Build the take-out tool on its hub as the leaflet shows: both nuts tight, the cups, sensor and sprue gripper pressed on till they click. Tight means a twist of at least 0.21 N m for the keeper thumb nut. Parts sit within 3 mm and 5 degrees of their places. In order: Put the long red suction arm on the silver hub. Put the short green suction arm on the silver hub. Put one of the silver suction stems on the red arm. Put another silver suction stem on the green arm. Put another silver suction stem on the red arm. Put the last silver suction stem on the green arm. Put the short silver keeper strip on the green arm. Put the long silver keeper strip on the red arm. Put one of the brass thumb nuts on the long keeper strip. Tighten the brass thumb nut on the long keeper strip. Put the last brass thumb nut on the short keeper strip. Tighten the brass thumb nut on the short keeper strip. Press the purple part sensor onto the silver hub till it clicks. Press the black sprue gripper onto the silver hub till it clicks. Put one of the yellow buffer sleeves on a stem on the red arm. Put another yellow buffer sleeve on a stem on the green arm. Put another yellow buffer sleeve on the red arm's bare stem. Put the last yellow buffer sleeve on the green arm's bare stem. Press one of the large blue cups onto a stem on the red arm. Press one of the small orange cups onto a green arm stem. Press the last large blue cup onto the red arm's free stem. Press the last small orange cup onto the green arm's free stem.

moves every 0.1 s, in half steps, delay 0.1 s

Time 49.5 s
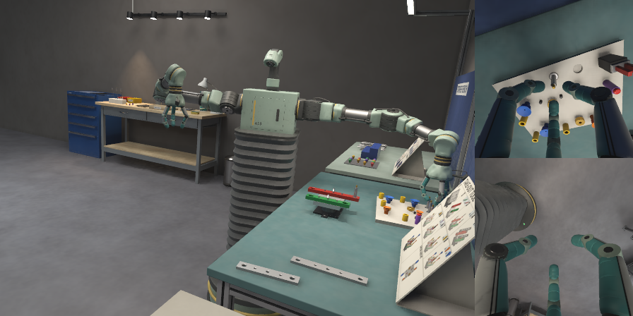C513 R429561668500600500403500523063t500461647i534520647m466520647e402528728 L709607585500600500479500402034t500525647i522487647m479488647e680534648

L498542504
L499534502
hold
hold
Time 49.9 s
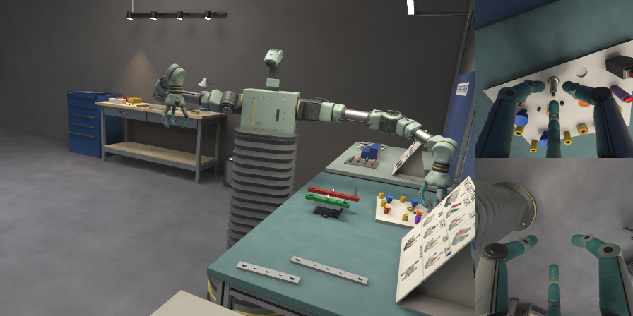C513 R429561668500600500403500523063t500461647i534520647m466520647e402528728 L709614585500600500479500402034t500525647i522487647m479488647e679536646

L498500504
L498498504
hold
hold
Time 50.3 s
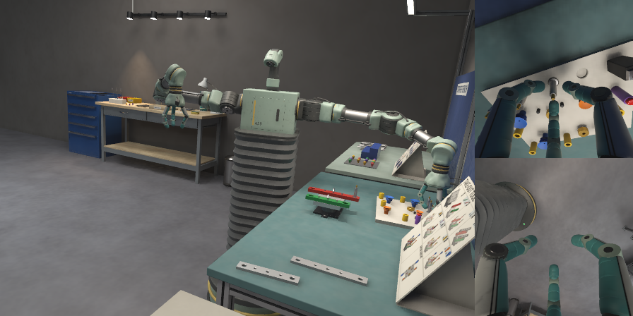C513 R429561668500600500403500523063t500461647i534520647m466520647e402528728 L709615585500600500479500402034t500525647i522487647m479488647e679537646

L499498502t500496500i496502500m504502500
L499500502t500488500i490506500m510506500
Lt500488500i490506500m510506500
L499500502t500496499i497502499m503502499
Lt500493497i490506495m510506495
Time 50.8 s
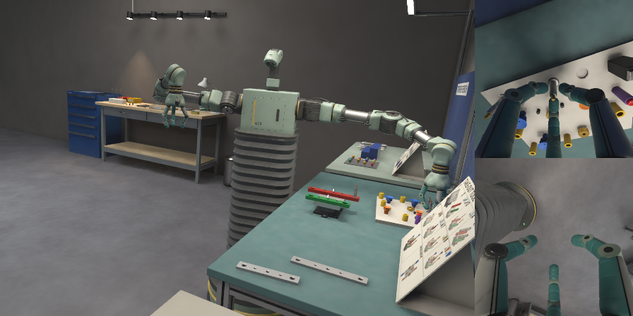C513 R429561668500600500403500523063t500461647i534520647m466520647e402528728 L709615585500600500479500402016t500515647i515492647m486492647e679537646

L500496504t500497500i497502500m503502500
L500480504t500495498i494503497m506504497
L498460504t500488493i485509490m515509490
L489432500t500482488i476513482m523513482
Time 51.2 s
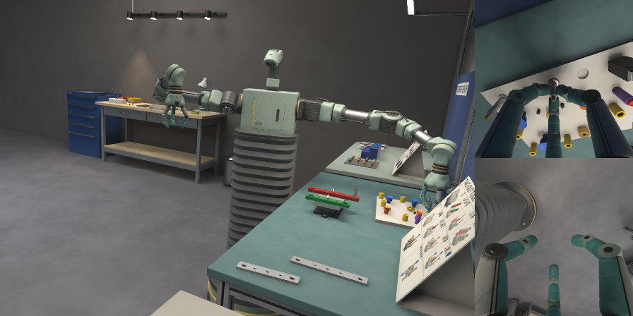C513 R429561668500600500403500523063t500461647i534520647m466520647e402528728 L709615585500600500479500402009t500512646i511494646m490494646e679537646

L475414498t500484491i480511486m520511486
L446404494
L417408490i480512486m520511486
L387420483
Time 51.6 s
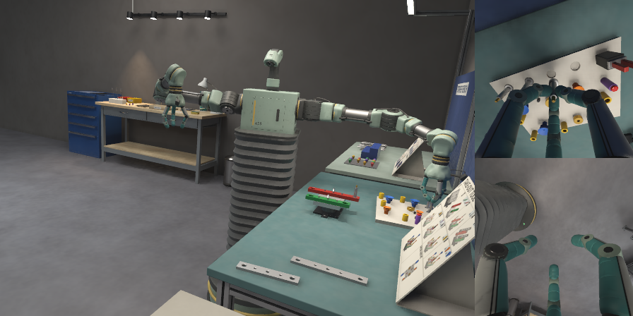C513 R429561668500600500403500523063t500461647i534520647m466520647e402528728 L707606585500600500479500402006t500511645i510494645m491495645e681534650

L370438483
L358454480
L354468480
L350478478
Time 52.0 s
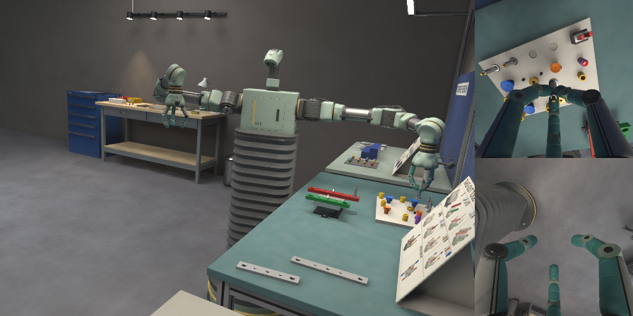C513 R429561668500600500403500523063t500461647i534520647m466520647e402528728 L688594582500600500479500402006t500511645i510495645m491495645e682532652

L350486478
L349490480e473486451
L349494480e468486443
L349496480e464486438
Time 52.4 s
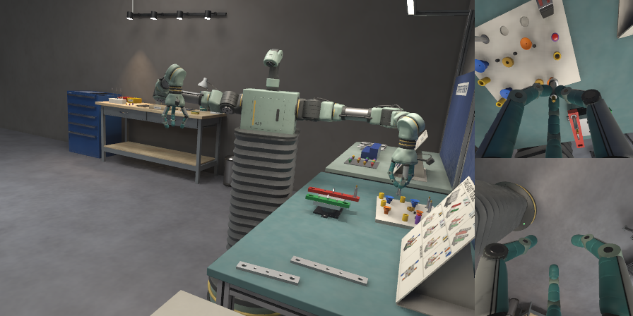C513 R429561668500600500403500523063t500461647i534520647m466520647e402528728 L665591578501600500479500402006t500511645i510495645m491495645e679531647

L349496480e456490431
L349498480e450490426
L352498479e445490426
L356498479
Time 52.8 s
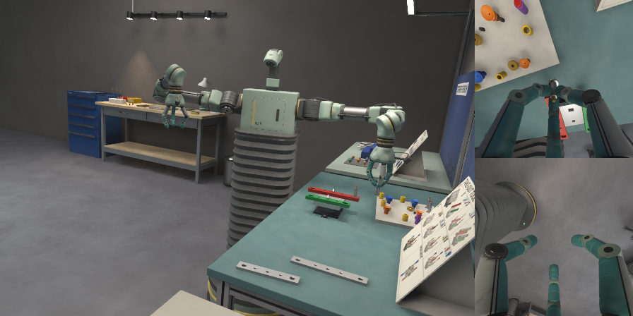C513 R429561668500600500403500523063t500461647i534520647m466520647e402528728 L642591574500600500479500402006t500511645i510495645m491495645e673529637

L364500482
L386510485
L411522489499500502500
L446528494
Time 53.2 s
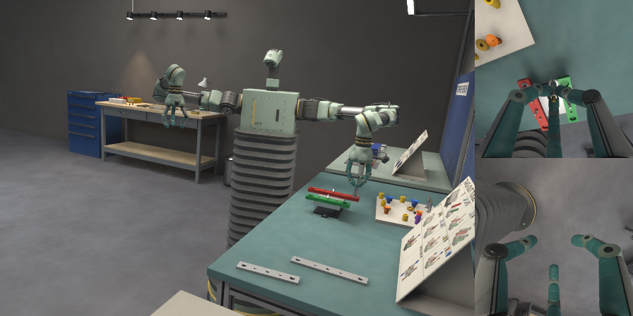C513 R428561668500600500403500523063t500461647i534520647m466520647e402528728 L621591571501600500479500402006t500511645i510495645m491495645e664528626

L472528499
L491522500
hold
Li480511486
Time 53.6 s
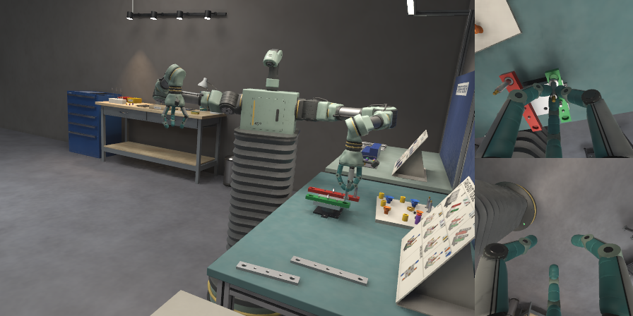C513 R428561668500600500403500523063t500461647i534520647m466520647e402528728 L614596570500600500479500402006t500511645i510495645m491495645e660530622

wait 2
L501498503
hold
L503500503
L504500502
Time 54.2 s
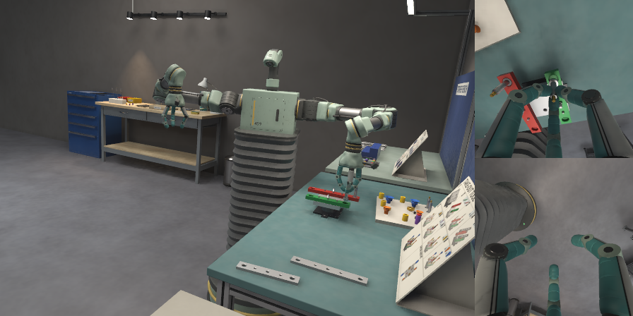C513 R428561668500600500403500523063t500461647i534520647m466520647e402528728 L613597570500600500479500402006t500511645i510494645m491495645e660530622

hold
hold
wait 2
L501500503
L503504503
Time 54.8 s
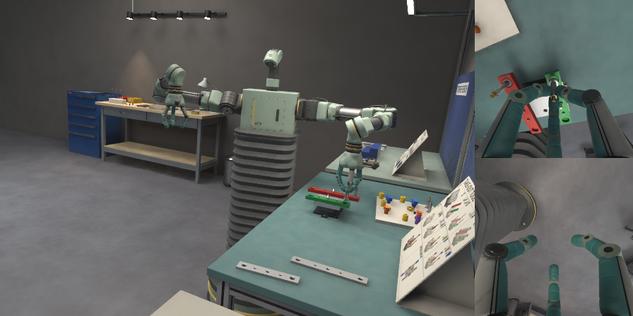C513 R428561668500600500403500523063t500461647i534520647m466520647e402528728 L614597570500600500479500402006t500511645i510494645m491495645e661530622

L503508503497500501500
L503512503
L501514503
L501514503
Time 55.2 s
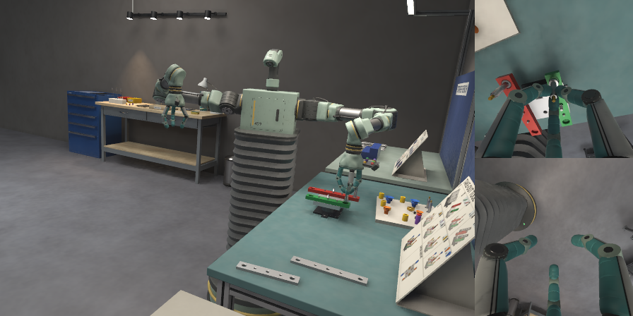C513 R428561668500600500403500523063t500461647i534520647m466520647e402528728 L614599570500600499479499402006t500511645i510494645m491495645e661531622

L501514503m519510487
L502514501
L502510501
hold
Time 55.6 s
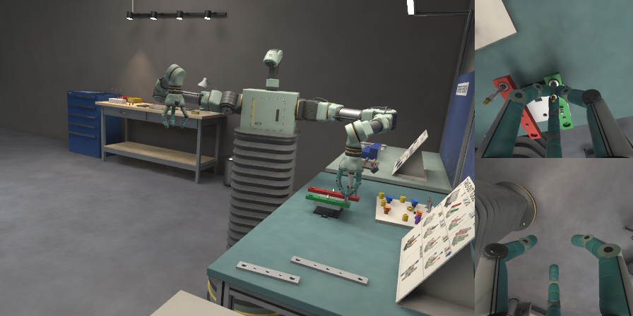C513 R428561668500600500403500523063t500461647i534520647m466520647e402528728 L614601570499600499479499402006t500511645i510494645m491495645e661532622

L501502503
hold
hold
hold
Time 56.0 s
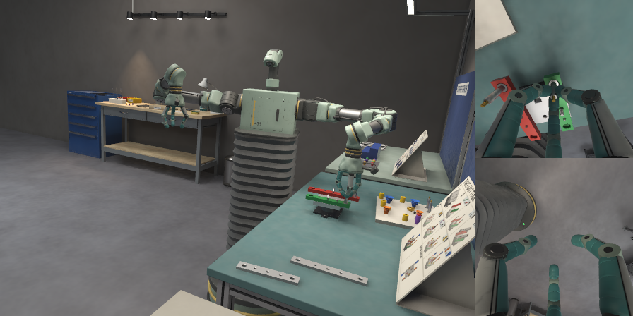C513 R428561668500600500403500523063t500461647i534520647m466520647e402528728 L614602570499600499479499402006t500511645i510494645m491495645e661533622

Lt500492496i489506494m510506494
L502496501t500499500i499500500m501500500
Lt500501500i501499500m499499500
L502492501t500503500i502499500m498499500
L501478503t500504499i503499499m497499499
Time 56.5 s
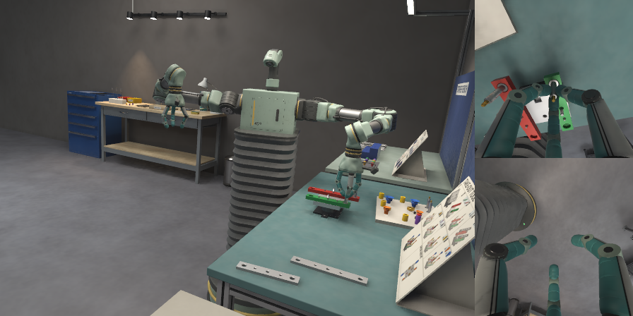C513 R428561668500600500403500523063t500461647i534520647m466520647e402528728 L614602570499600499479499402009t500512646i511493646m490494645e661533622

L503462503t500509500i507496500m492496500
L518446508t500510501i508495501m491495501
L542442514
L575456524t500504501i504498501m495497501
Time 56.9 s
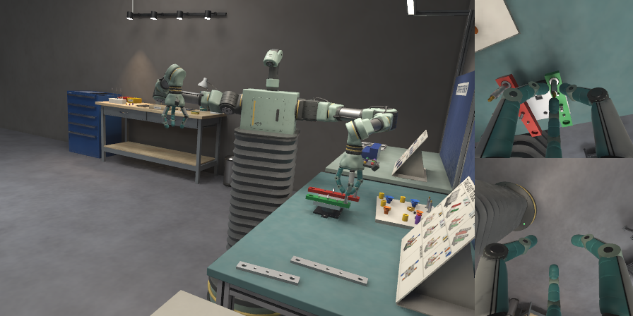C513 R428561668500600500403500523063t500461647i534520647m466520647e402528728 L615598570499600499479499402024t500521646i517490645m483491645e662531623

L604472532
L626488537
L637494540
L641498542
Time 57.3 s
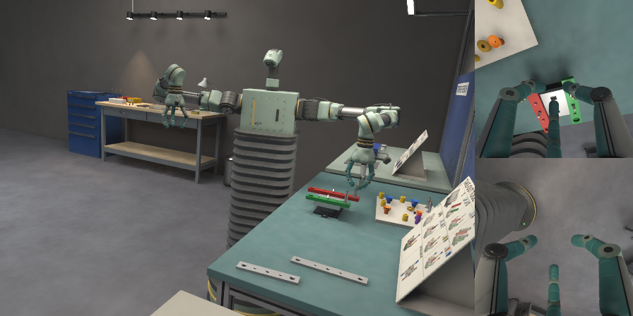C513 R428561668500600500403500523063t500461647i534520647m466520647e402528728 L628592574499600499479499402033t500524647i521488646m479488646e669529632

L641498542i501499500
L640498544
L640498544501500498500
L640498544
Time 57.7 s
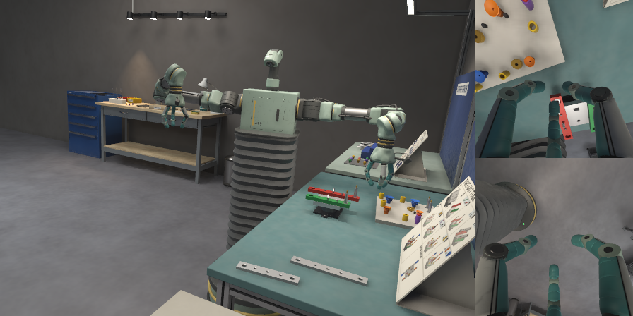C513 R429561668500600500403500523063t500461647i534520647m466520647e402528728 L649592580499600499479499402033t500524647i521488646m479488646e678531645

L638498543
L639496541
L638496543
L640498544
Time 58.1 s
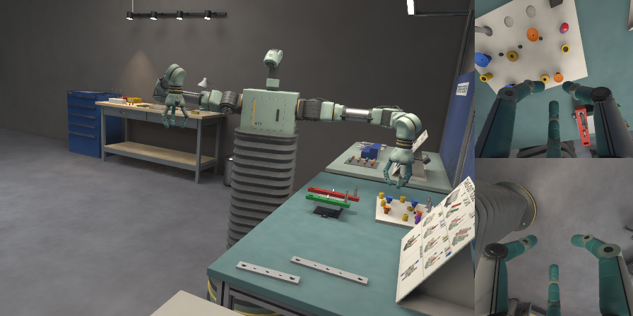C513 R429561668500600500403500523063t500461647i534520647m466520647e402528728 L671592586499600499479499402034t500524647i522487646m479488646e683533656

L640498544501500498500
L640502544
L637506542
L628518541
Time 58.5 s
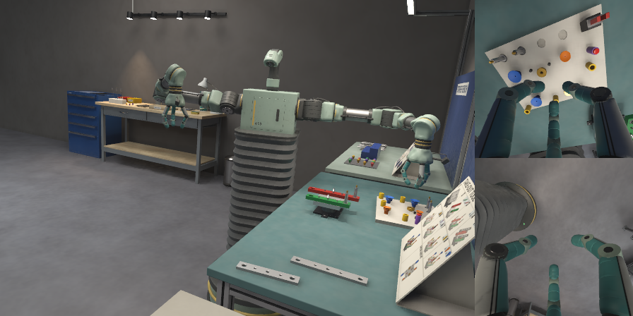C513 R429561668500600500403500523063t500461647i534520647m466520647e402528727 L693592592499600499479499402034t500524647i522487646m479488646e686534663

L616530535
L590546528501500498500
L561554520
L532550512
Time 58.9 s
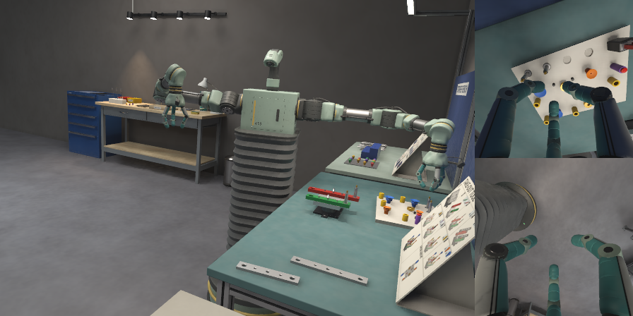C513 R429561668500600500403500523063t500461647i534520647m466520647e402528727 L711597598499600500479500402034t500524647i522487646m479488646e686534663

L515540506
L505524504
L500512504
hold
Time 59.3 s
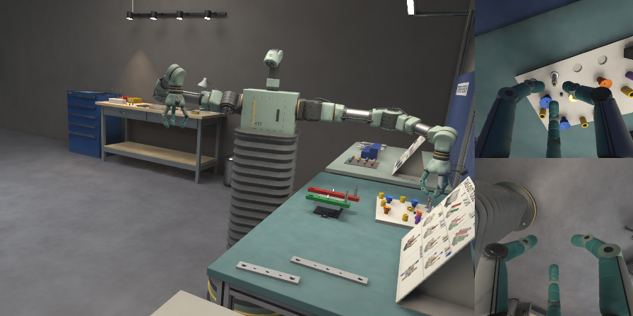C513 R429561668500600500403500523063t500461647i534520647m466520647e402528727 L715604599500600500479500402034t500524647i522487646m479488646e685535661

hold
hold
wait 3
L496496500
hold
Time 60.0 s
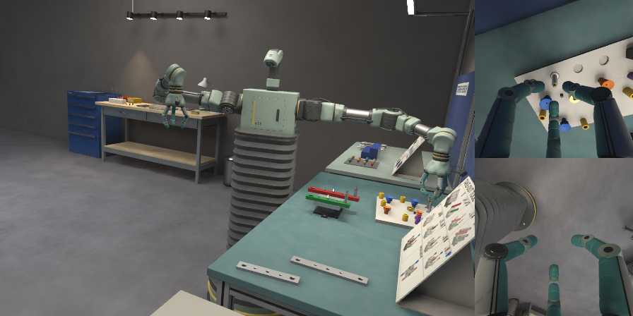C513 R429561668500600500403500523063t500461647i534520647m466520647e402528727 L715605599500600500479500402034t500524647i522487646m479488646e685535662

hold
hold
hold
L497508501
L497522501
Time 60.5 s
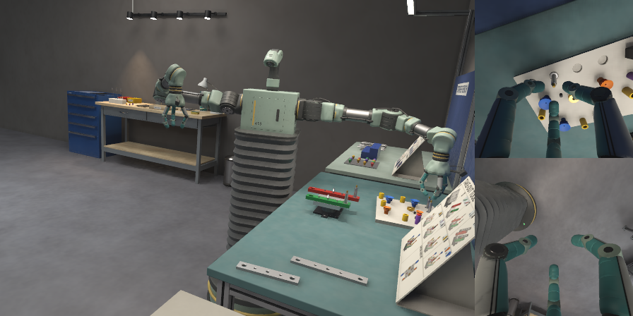C513 R429561668500600500403500523063t500461647i534520647m466520647e402528727 L715605599500600500479500402034t500524647i522487646m479488646e685535662

L497538503
L497544503
L498542504
L499532502
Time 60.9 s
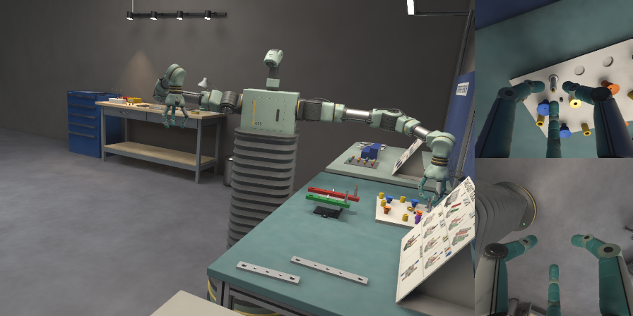C513 R429561668500600500403500523063t500461647i534520647m466520647e402528727 L715611599500600500479500402034t500524647i522487646m479488646e685535661

L499520502
hold
hold
hold
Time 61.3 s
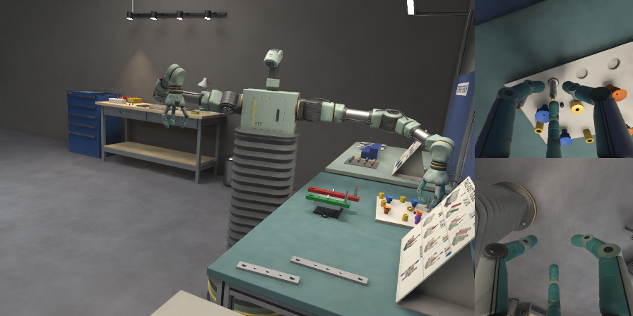C513 R429561668500600500403500523063t500461647i534520647m466520647e402528727 L715614599500600500479500402034t500524647i522487646m479488646e684536659

hold
Lt500492500i494504500m506504500
L499498502t500488500i490506500m509505500
L499500502t500488500i490506500m510505500
Lt500495500i494503500m506503500
L500500504t500497500i496503500m504502500
